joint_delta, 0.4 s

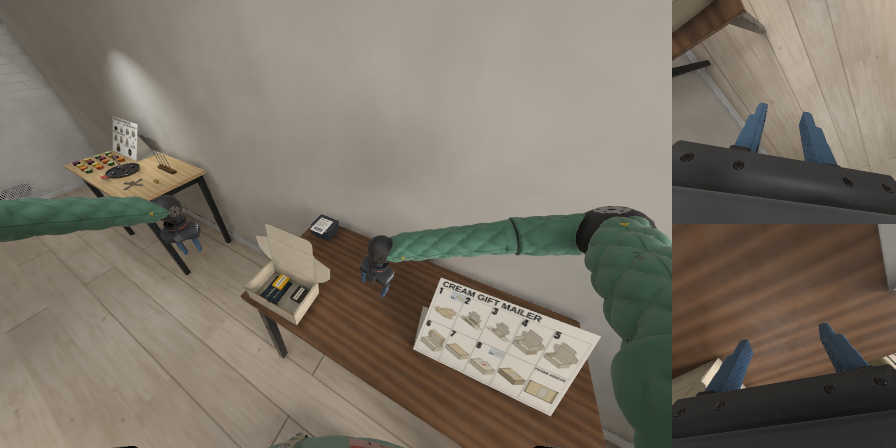R joints 76 43 -110 114 -113 68 -60, 625 -140 166, 0 0 -100, -68 -73 0, 80. L joints 97 65 -126 91 -88 60 -135, 747 574 231, 0 0 -100, -34 94 0, 39. Torso joints 939. Base. Head 0 41. Camera 150 4 905, 74 0 -67, 0 -100 0

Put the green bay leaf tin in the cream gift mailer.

R510566511457541484437500 L496498499497500496499500 T505 B500500500
